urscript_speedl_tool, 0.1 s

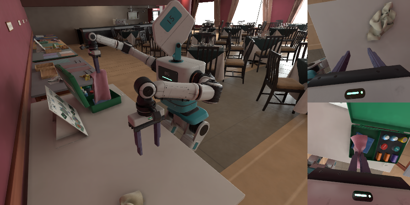R -457 392 1268, 0 100 0, -64 0 77, 10. L -37 473 498, 0 100 0, -82 0 -57, 70. Base. Camera 1500, -2 48 88, 100 3 0

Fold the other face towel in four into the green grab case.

speedl(in_tool([-0.004, -0.098, -0.104, 0.00, 0.00, 0.00]), a=5) # right
rq_move(244) # right
speedl(in_tool([0.000, 0.000, 0.000, 0.00, 0.00, 0.00]), a=5) # left
rq_move(115) # left
set_base([0.000, 0.000, 0.00])
